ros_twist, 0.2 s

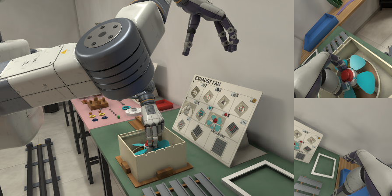R 622 -122 1260, 0 0 -100, 100 0 0, 96, tips 15 -12 123, 21 106 124, 4 106 125, -13 107 122, -28 104 102. L 486 123 898, 0 0 -100, -6 100 0, 33, tips 15 -23 124, 24 -71 125, 7 -71 125, -10 -41 64, -22 -40 57. Base. Camera 353 -762 1346, 14 95 -29, 98 -17 -8

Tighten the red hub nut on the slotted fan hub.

right_twist: {linear: {x: 0.000, y: 0.000, z: 0.000}, angular: {x: 0.00, y: 0.00, z: 0.00}}
right_gripper: {position: 0.096}
right_thumb: {thumb_x: 0.000, thumb_y: 0.000, thumb_z: 0.000}
right_index: {index_x: 0.000, index_y: 0.000, index_z: 0.000}
right_middle: {middle_x: 0.000, middle_y: 0.000, middle_z: 0.000}
right_ring: {ring_x: 0.000, ring_y: 0.000, ring_z: 0.000}
right_little: {little_x: 0.000, little_y: 0.000, little_z: 0.000}
left_twist: {linear: {x: 0.004, y: 0.004, z: 0.000}, angular: {x: 0.02, y: 0.03, z: 1.12}}
left_gripper: {position: 0.033}
left_thumb: {thumb_x: 0.000, thumb_y: 0.000, thumb_z: 0.000}
left_index: {index_x: 0.000, index_y: 0.000, index_z: 0.000}
left_middle: {middle_x: 0.000, middle_y: 0.000, middle_z: 0.000}
left_ring: {ring_x: 0.000, ring_y: 0.000, ring_z: 0.006}
left_little: {little_x: 0.000, little_y: 0.000, little_z: 0.000}
cmd_vel: {linear: {x: 0.000, y: 0.000}, angular: {z: 0.00}}
